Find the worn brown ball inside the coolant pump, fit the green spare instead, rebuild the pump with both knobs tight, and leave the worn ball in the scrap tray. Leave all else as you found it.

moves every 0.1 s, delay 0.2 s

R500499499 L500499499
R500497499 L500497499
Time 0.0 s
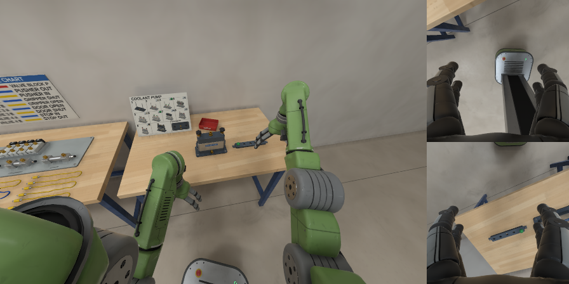C545 R565620363500600500402500520126t518426647i518574647m482574647r482426647e556582290 L464651313500600500598500480126t518574647i518426647m482426647r482574647e450616242 E512545

R500491499e500492501 L500492499e500492501
R500483498e500484501 L500484499e500484501
R500475498e500477501 L500476499e500479502
R500474498e500476501 L500474498e500479502
R500476499e500477501 L500476499e500479502
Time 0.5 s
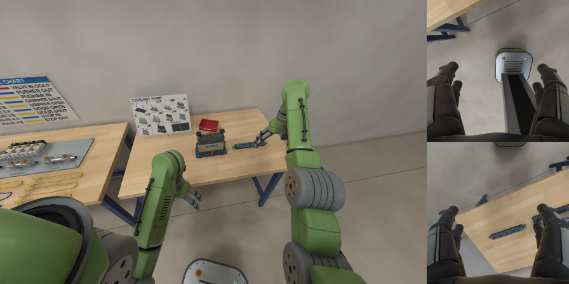C545 R565619363500600500402500520126t518426647i518574647m482574647r482426647e556582290 L464651313500600499598500480126t518574647i518426647m482426647r482574647e450616242 E512545

R500478499e500478501 L500478499e500479501
R500477499e500478501 L500477499e500479500
R500477499e500478501 L500477499e500478501
R499478498e500479501 L500478499e500478501
R499483498e500483500 L500483499e500480500
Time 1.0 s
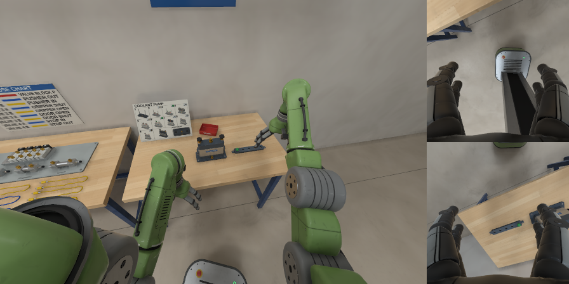C545 R565618363500600500402500520126t518426647i518574647m482574647r482426647e556581290 L464650313500600500598500480126t518574647i518426647m482426647r482574647e450617243 E512545

R500489499e500489501 L499489499e500487499
hold
R500499499 L500499499
hold
hold
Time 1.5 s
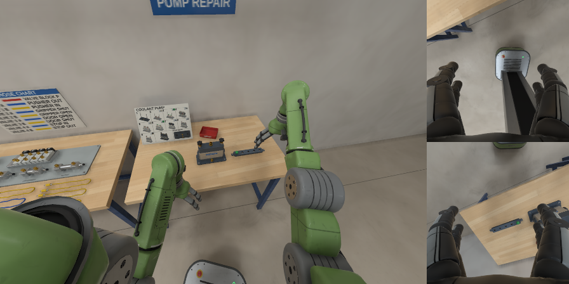C545 R565620363500600500402500520126t518426647i518574647m482574647r482426647e556581290 L463651314500600500598500480126t518574647i518426647m482426647r482574647e450615243 E512545

hold
B502500500
B507500500
B514500500
B521500500
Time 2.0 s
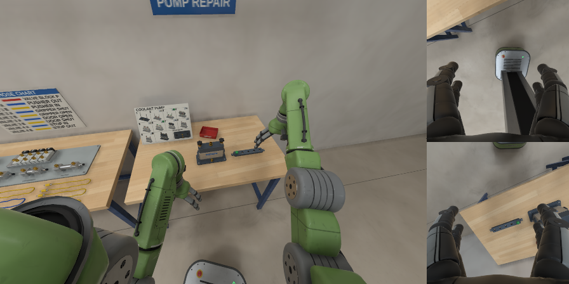C545 R565619363500600500402500520126t518426647i518574647m482574647r482426647e556581290 L464651314500600500598500480126t518574647i518426647m482426647r482574647e450615243 E512545

B529499500
B536499500
B541499500
B545500501
B550500501
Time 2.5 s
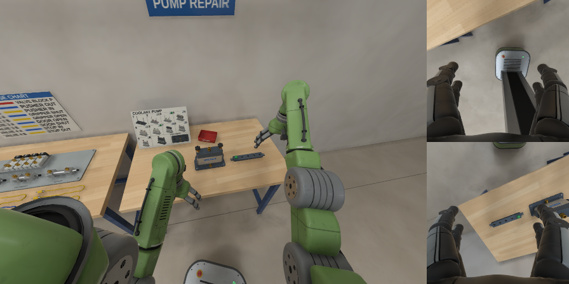C545 R565619363500600500402500520126t518426647i518574647m482574647r482426647e556581289 L464651314500600500598500480126t518574647i518426647m482426647r482574647e450615242 E512545

B553499500
B555499500
B556499500
B555499500
B554499501
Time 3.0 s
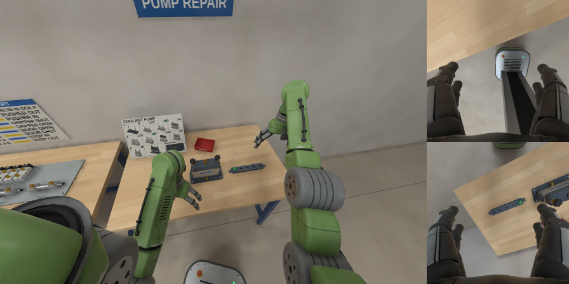C545 R565619363500600500402500520126t518426647i518574647m482574647r482426647e555581288 L464651314500600500598500480126t518574647i518426647m482426647r482574647e449615240 E512545

B553500501
B549500500
B544499500
B539499500
B534499500
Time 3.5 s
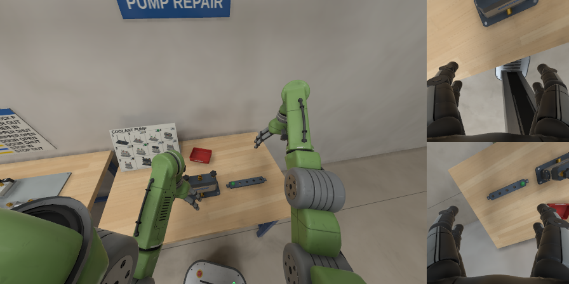C545 R565619362500600500402500520126t518426647i518574647m482574647r482426647e555581287 L463651313500600499598500480126t518574647i518426647m482426647r482574647e449615239 E512545

B527500500
B520500500
B512500500
B505500501
B501500509
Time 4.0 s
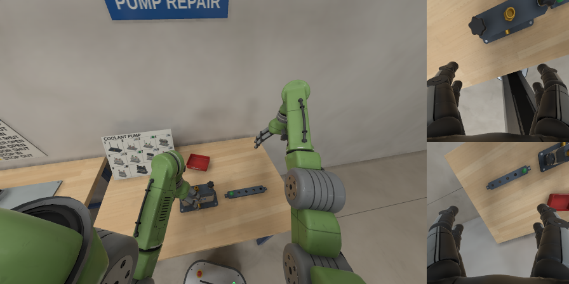C545 R565619362500600500402500520126t518426647i518574647m482574647r482426647e555581288 L463651313500600499598500480126t518574647i518426647m482426647r482574647e449615240 E512545

B500500524
B500500541
B500500554
B500500563
B500500568
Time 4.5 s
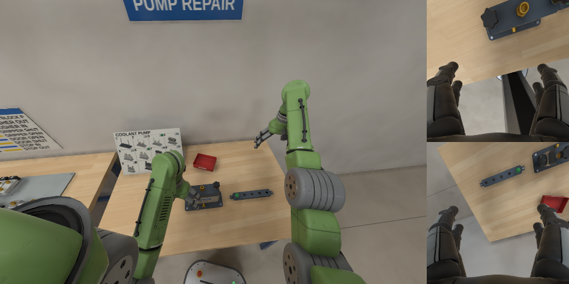C545 R565619363500600500402500520126t518426647i518574647m482574647r482426647e557581290 L463651314500600500598500480126t518574647i518426647m482426647r482574647e450615244 E512545

B500500568
B500500562
B500500552
B500500539
B500500523
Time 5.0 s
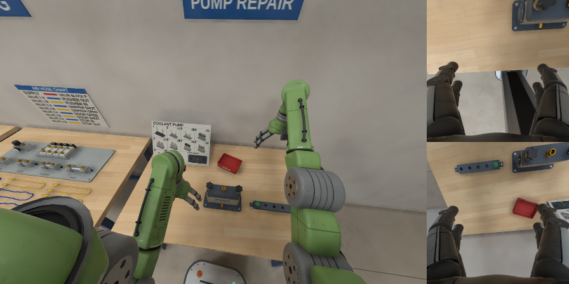C545 R565619363500600500402500520126t518426647i518574647m482574647r482426647e557581289 L464651313500600500598499480126t518574647i518426647m482426647r482574647e450615243 E512545

hold
hold
hold
hold
hold
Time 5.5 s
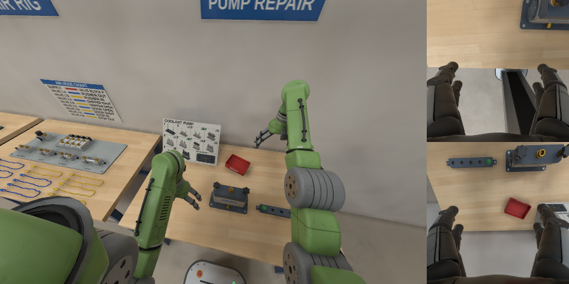C545 R565619363500600500402500520126t518426647i518574647m482574647r482426647e556581290 L464651313500600500598500480126t518574647i518426647m482426647r482574647e450615242 E512545

hold
hold
hold
hold
E495507
E480526
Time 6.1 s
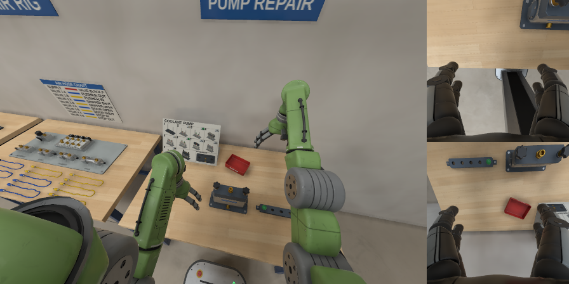C545 R565619363500600500402500520126t518426647i518574647m482574647r482426647e556581290 L464651314500600500598500480126t518574647i518426647m482426647r482574647e450615242 E512545

E462550
E453561
E461550
hold
hold
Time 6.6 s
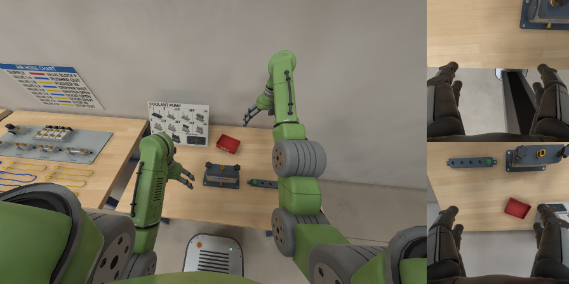C554 R549616372500600500400500508126t518426647i518574647m482574647r482426647e548578299 L454648311500600500600500492126t518574647i518426647m482426647r482574647e449612239 E505554

hold
hold
hold
hold
R500500498500501500500t500501500i500499500m500499500r500501500
R499500497500503500500t500504501i500494502m500494502r500506502
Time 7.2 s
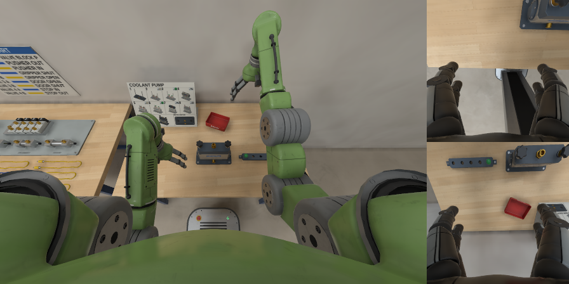C560 R537614377500600500400500500126t518426647i518574647m482574647r482426647e543576304 L448646309500600500600500500126t518574647i518426647m482426647r482574647e448610236 E500560

R498501496500505500500t500513504i500481505m500481505r500519505
R498502495500506500500t500503500i500498500m500498500r500502500
R498503494500507500500t500505501i500493502m500493502r500507502
R498503494500509500500t500495498i500507497m500507497r500493497
R497504493500510500500t500501500i500499500m500499500r500501500e499508497
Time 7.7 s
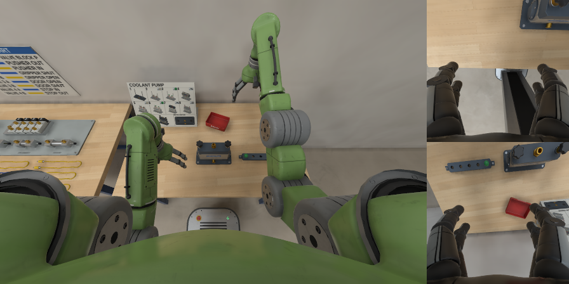C560 R537615376500600500400500507114t518434649i518564649m482564649r482436649e542576303 L447646309500600500600500500126t518574647i518426647m482426647r482574647e448610236 E500560

R497504492500511500500t500511502i500483502m500483502r500517502
R496505491500512500500t500501499i500501498m500501498r500499498
R495505491500514500500t500506499i500496500m500496500r500504500
R495506490500515500500t500495497i500510496m500510496r500490496e498508494
R495506490500516500500t500503500i500497500m500497500r500503500
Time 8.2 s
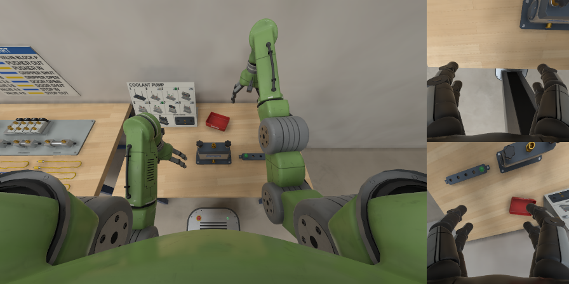C560 R535618373500600500404500528105t518438649i518559649m482559649r482441649e542579300 L447646309500600500600500500126t518574647i518426647m482426647r482574647e448610236 E500560

R495508489500517500500t500510501i500485501m500485501r500515501
R495508488500519500500t500500499i500501499m500501499r500499499e498508491
R494508488499519500500i500505498m500505498r500495498
R494508489499519500500t500495499i500508498m500508498r500493498e498510494
R494508489500518500500
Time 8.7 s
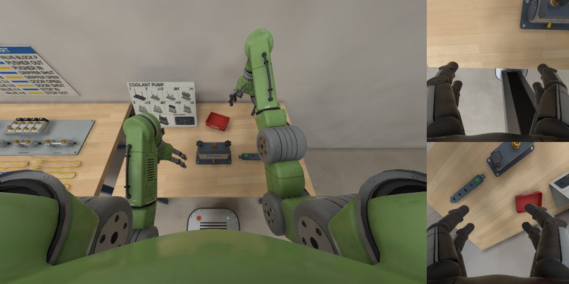C560 R532622367500600500418500557098t518442647i518556648m482556648r482444648e541583295 L447646309500600500600500500126t518574647i518426647m482426647r482574647e448610237 E500560

R494508489500519500500t500503500i500499499m500499499r500501499
R494507490500519501500t500502500e499507492
R495508490500519501500t500503500r500501500
R495509489500519500500t500503500i500497501m500497501r500504501e499511493
R495509489500518500500t500509501i500487502m500487502r500513502
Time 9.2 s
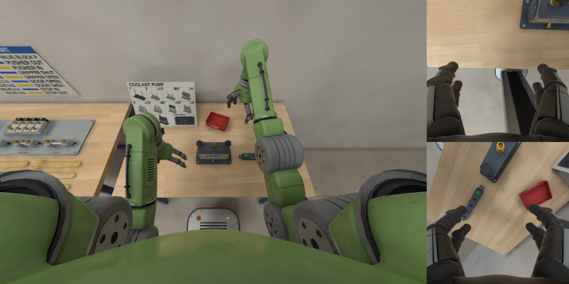C560 R528626363500600500443499582102t518441647i518559646m482559646r482441646e540587290 L448645309500600500600500500126t518574647i518426647m482426647r482574647e448610237 E500560

R495509489500518500500t500502500i500497500m500497500r500502500e499511493
R496509489500519500500t500506500i500488500m500488500r500511500e499512493
R495510489499519500500t500497499i500503499m500503499r500497499
R495510490499519500500t500501500i500495500m500495500r500504500e499510494
R495509490500519500500t500499499i500504499m500504499r500496499
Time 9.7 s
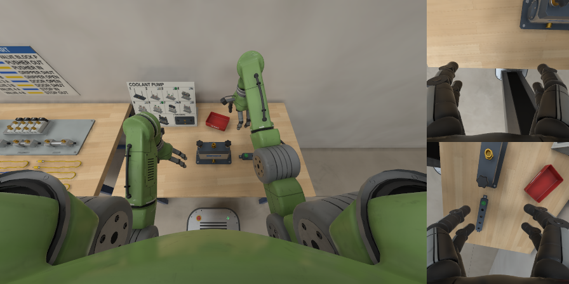C560 R526631357500600501474499597085t518448647i518549647m482549647r482451647e539592286 L448645309500600500600500500126t518574647i518426647m482426647r482574647e448611237 E500560

R494509490500519500500t500502500i500501500m500501500r500499500e499509492
R494508490500519500500e499510493
R495508491500519500500t500502500
R496510491500518500500t500506500i500493500m500493500r500507500
R496511490500518500500t500503500i500499500m500499500r500501500e500511493
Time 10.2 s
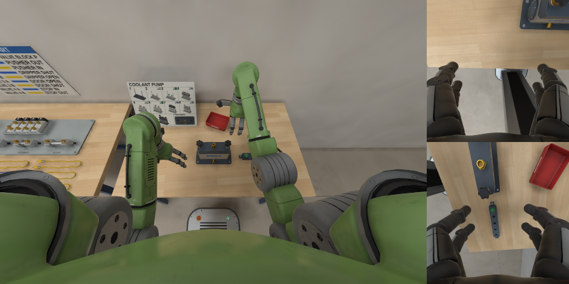C560 R523636353500600500510500600087t518448647i518552647m482552647r482448647e539597282 L448645309500600500600500500126t518574647i518426647m482426647r482574647e448611237 E500560

R496511490500519500500t500504500i500495500m500495500r500505500
R496511491500519500500t500512500i500484499m500484499r500516499
R495511492500519500500t500499500i500499500m500499500r500500499e500510494
R495511492500518500500t500506500i500489499m500489499r500510499
R496511492500518500500t500496500i500506500m500506500r500494500
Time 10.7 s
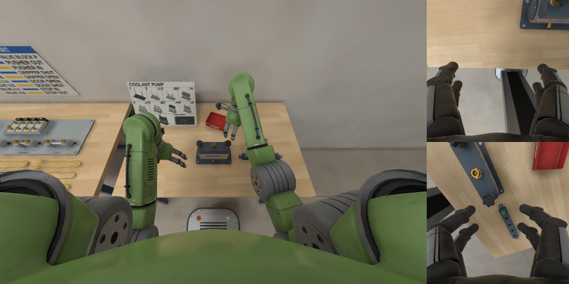C560 R520642348501600500544500590066t518458647i518540647m482540647r482460647e539602277 L448645309500600500600500500126t518574647i518426647m482426647r482574647e448611237 E500560

R497509493500517500500t500500499i500503500m500503500r500498500
R497508494500515500500t500498500
R497508495500514501500t500501500i500501500m500501500r500500499
R498508495500513501500i500499500m500499500r500501500e500509497
R498507496500512500500t500503500i500498500m500498500r500502500
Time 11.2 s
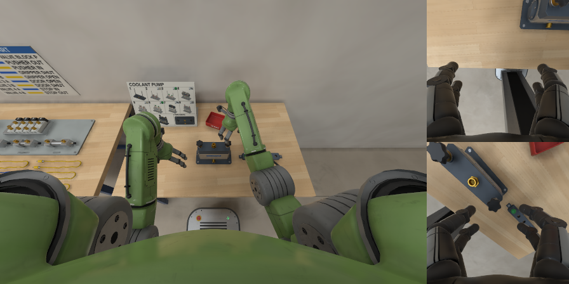C560 R518647345501600500569500572071t518456646i518543647m482543647r482457647e539605274 L448645309500600500600500500126t518574647i518426647m482426647r482574647e448611237 E500560

R498506496500510500500t500505500i500492499m500492499r500508500
R499506496500509500500t500502500i500498500m500498500r500502500
R499505497501508500500t500505500i500494500m500494500r500506500e500506498
R499505498501507500500t500502500i500499500m500499500r500500501
R500503498500505500500t500504500i500494500m500494500r500506500
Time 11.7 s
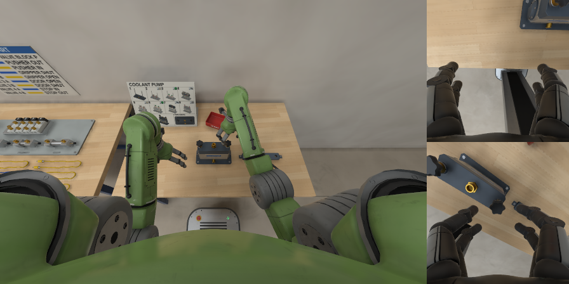C560 R517651344500600500582500557063t518460647i518539647m482539647r482462646e539607272 L448645309500600500600500500126t518574647i518426647m482426647r482574647e448611237 E500560

R500502498500503500500t500499500i500501500m500501500r500499500
R500501499500502500500t500499500
hold
R500499499
hold
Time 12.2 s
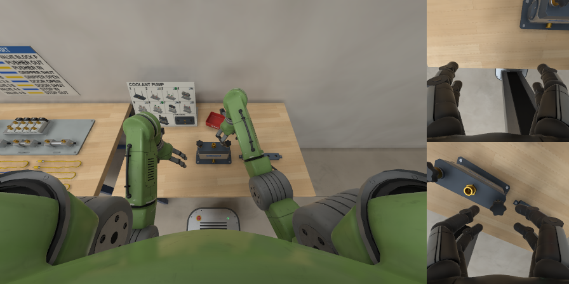C560 R517653344500600500586500550059t518462647i518537647m482537647r482463647e539609272 L448645309500600500600500500126t518574647i518426647m482426647r482574647e448611237 E500560

hold
hold
R500499498
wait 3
R501502499t500502500i500497500m500497500r500503500
R500505499t500507499i500490499m500490499r500510499
R500509499t500502500i500498500m500498500r500502500
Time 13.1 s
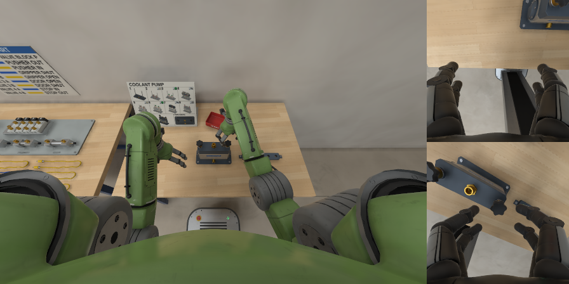C560 R517653343500600500586500550060t518462647i518538647m482538647r482462647e539609272 L448645309500600500600500500126t518574647i518426647m482426647r482574647e448611237 E500560

R501513499t500509499i500487498m500487498r500512498
R501515500t500500501i500501500m500501500r500499500
R501514501t500501500i500500501m500500501r500500501
R501514500i500504501m500504501
R502514499i500500501m500500501
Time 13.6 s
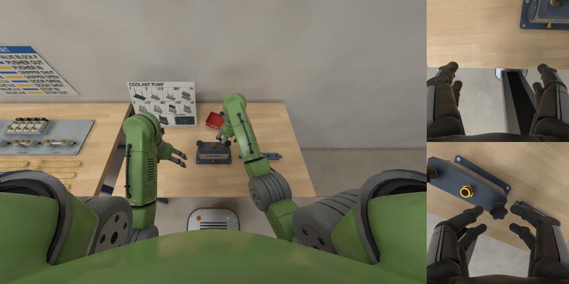C560 R517658344500600500586500550042t518470646i518528646m482528646r482472645e539612271 L448645309500600500600500500126t518574647i518426647m482426647r482574647e448611237 E500560

R501510500t500504500i500493499m500493499r500506499
R500507500t500502501i500499500m500499500r500501500
Rt500504500i500494499m500494499r500507499
R500501499t500499500i500502500m500502500r500498500
Rr500498500
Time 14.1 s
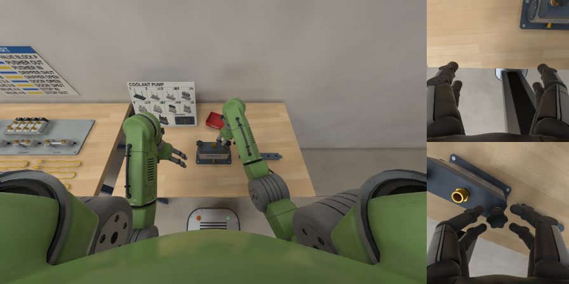C560 R517665344500600500586500550041t518471647i518528646m482528646r482472646e539615271 L448645309500600500600500500126t518574647i518426647m482426647r482574647e448611237 E500560

hold
hold
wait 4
R500499499500499500500t500502500i500498500m500498500r500502500
R500498498t500504499i500494499m500494499r500506499
R499497498t500516496i500478494m500478494r500522494
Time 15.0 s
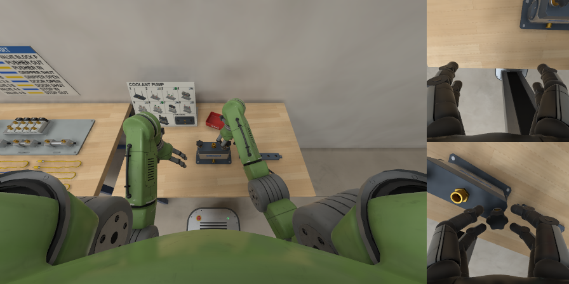C560 R517665344500600500586500551043t518470647i518529646m482529646r482470646e539615271 L448645309500600500600500500126t518574647i518426647m482426647r482574647e448611237 E500560

Rt500504500i500497500m500497500r500503500
Rt500508498i500489497m500489497r500511497
R500499498t500496502i500507503m500506503r500494503
Ri500506502r500495502
R500499499i500508502m500508502r500493502
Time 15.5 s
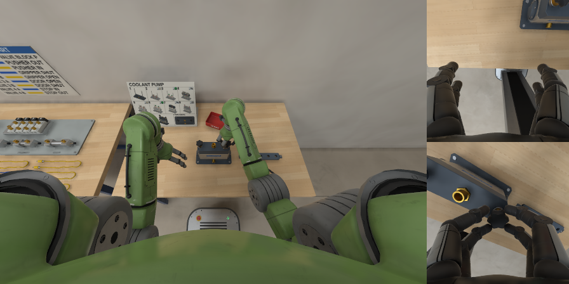C560 R517665344500600500586500551021t518481645i518517644m482517644r482482644e539615271 L447645309500600500600500500126t518574647i518426647m482426647r482574647e448611237 E500560

Rt500501501i500498501m500498501r500502501
Rt500504500m500495500r500505500
Rt500505500i500495500
Rt500505500i500494500m500494500r500506500
Rt500505500i500494500m500494500r500505500
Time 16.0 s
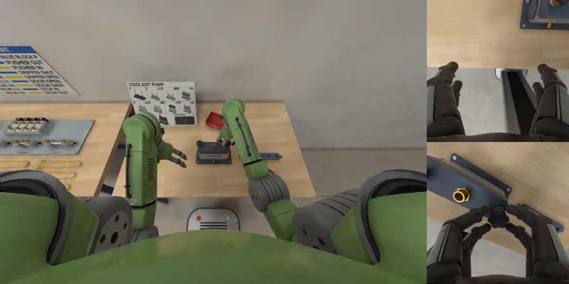C560 R517664344500600500586500551025t518480647i518521647m482520647r482480647e539615271 L448645309500600500600500500126t518574647i518426647m482426647r482574647e448611237 E500560

Rt500505500i500494500m500494500r500505500
Rt500506498i500491497m500490497r500509497
Rt500518491i500473486m500473486r500527486
Rt500530482i500458471m500457470r500542471
Rt500530481i500456467m500456467r500543467
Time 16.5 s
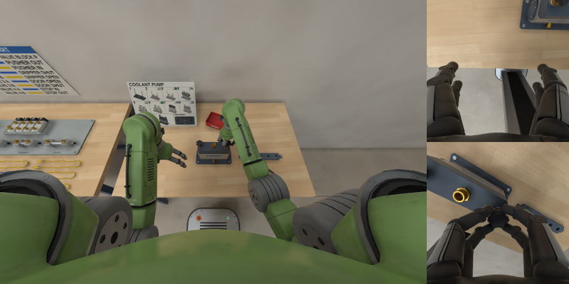C560 R517664344500600500586500551010t519487646i518513646m482513647r482488646e539615271 L448645309500600500600500500126t518574647i518426647m482426647r482574647e448611237 E500560

Ri500459469m500460469r500541469
Ri500461471m500463471r500539470
R498494498500496500500t497526483i500463472m500463471r500538471
R498493499501492500500
R498493499501486500500
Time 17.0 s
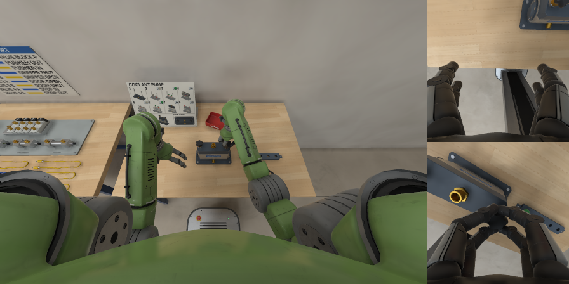C560 R517666343501600499586500552000t521495643i518506643m482505643r482494643e539615270 L447645308500600500600500500126t518574647i518426647m482426647r482574647e448610236 E500560

R498493499501480500500
R498493499500476500500i500464472m500463471e499504503
R498493499500474501500
R498493499501473501500m500462471
R498493499501473500500
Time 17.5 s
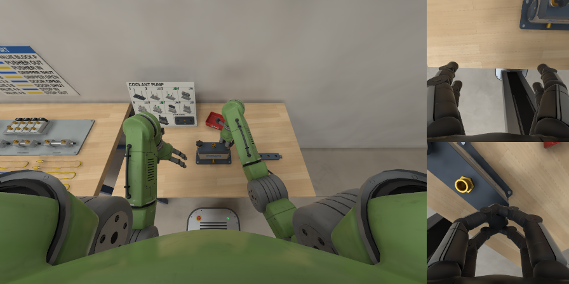C560 R517666343501600499565500576000t522498642i518504642m482504643r482498643e539617270 L447645308500600500600500500126t518574647i518426647m482426647r482574647e448610236 E500560

R498493499501473500500t496523484
R499493499501473500500i500464472m500462470r500536472
R499493498501475500500
R499493498500477500500
R499493498500482500500t495523484m500461469
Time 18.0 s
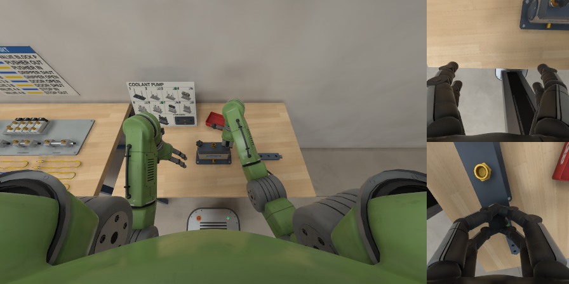C560 R517665343500600500522500597000t522498642i518503643m482504644r482498642e539619271 L447645308500600500600500500126t518574647i518426647m482426647r482574647e448610236 E500560

R499493498501488500500i500463471
R499493498501493500500m500460468
Rt495523484r500535472
Rt496524483i500462470
R499494499m500459466
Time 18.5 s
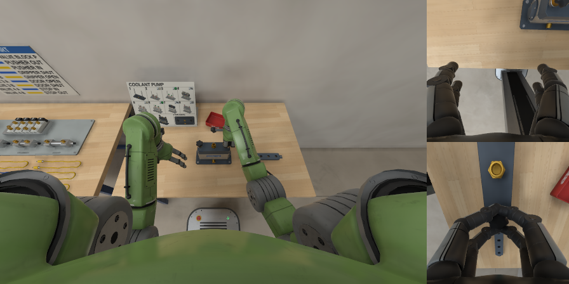C560 R517665343500600500499500600000t522498642i518503643m482505645r482500642e539620271 L447645308500600500600500500126t518574647i518426647m482426647r482574647e448610236 E500560

Rt496524483i500463471m500459467r500533473
Rt497515490i500475483m500470479r500521485
Rt497495500i500501498m500497495r500495500
Rt497478504i500522503m500518501r500474505
Rt497477504i500526503m500522501r500470505
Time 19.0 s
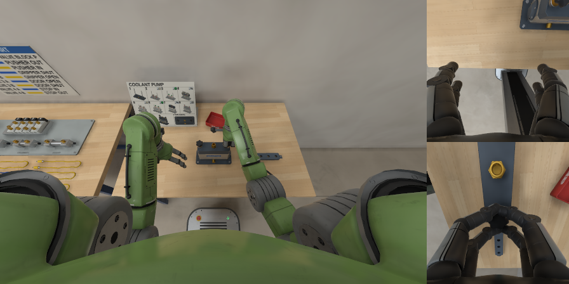C560 R517665343500600500499500600000t522498643i518503643m482507646r482501641e539620271 L447645308500600500600500500126t518574647i518426647m482426647r482574647e448610236 E500560

Rt498479504i500529504m500524502r500467506
Rt498492501i500514502m500512501r500482502
Rt499498500i500503500m500502500r500497500
R501500500500501500500i500497500m500498500r500504500
R501499500500507500500
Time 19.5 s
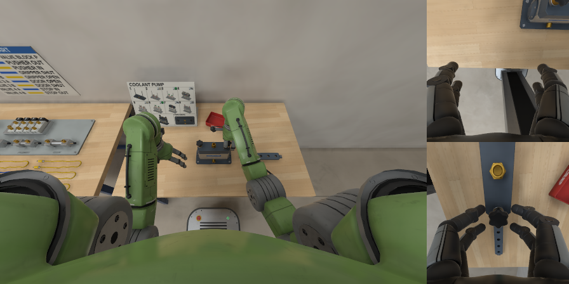C560 R517664344500600501499499600042t518472647i518531647m482530647r482468647e539619272 L448645309500600500600500500126t518574647i518426647m482426647r482574647e448611237 E500560

R500498499500513500500m500498500r500503500e500500501
R500498498500516500500
R500498498500515500500
R500499499500510500500
hold
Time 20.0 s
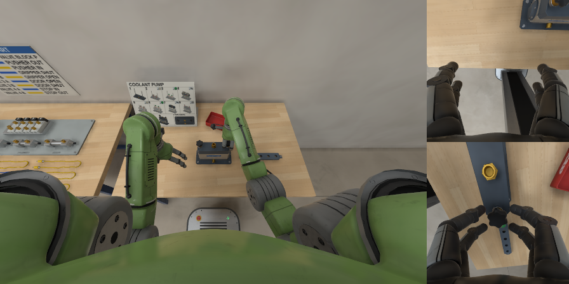C560 R517664344500600500517500598039t518473647i518528647m482527647r482473647e539619272 L447645309500600500600500500126t518574647i518426647m482426647r482574647e448611237 E500560

hold
hold
R501499498500508500500
R501499498500519500500
R500500498500531500500
